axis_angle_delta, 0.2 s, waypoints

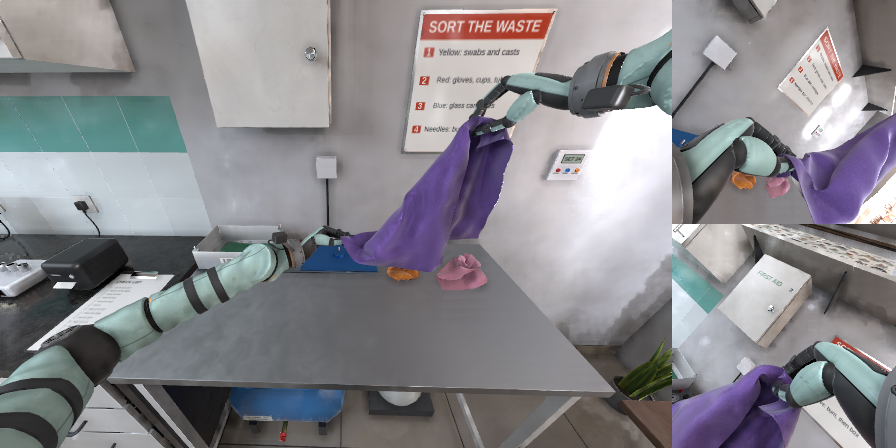R 513 -222 550, 50 38 -77, 73 28 62, 0, tips 13 37 102, 17 49 105, 4 46 104. L 546 -19 307, -16 -99 0, -99 16 -7, 0, tips 12 -37 105, 17 -45 106, 3 -40 106. Base. Head 1 27. Camera 109 2 599, 87 2 -50, 2 -100 0

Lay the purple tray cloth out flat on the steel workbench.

right position: 0.4 -2.9 -4.4; rotation: 0.52 0.82 0.25 3.8; gripper: 0.0; thumb: 0.1 1.0 -0.4; index: 0.0 -1.0 -0.4; middle: 0.0 -0.2 -0.1
left position: -0.4 1.8 3.0; rotation: 0.78 -0.54 -0.32 15.2; thumb: 0.3 -1.9 -0.8; index: -0.1 1.7 -0.8; middle: 0.1 0.7 -0.4
base: 0.0 -0.1 0.0
head: 0.1 0.1
